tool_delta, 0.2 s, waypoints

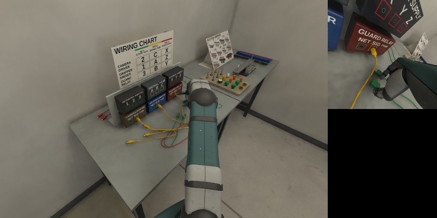R 165 678 845, 0 100 0, 12 0 99, 16, tips 15 25 124, 15 68 125, 6 43 74. Base. Head -29 41. Camera 708, 0 66 75, 100 0 0

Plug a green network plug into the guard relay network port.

R501499502t500500500i500500500m500500500 B500500500 E500500
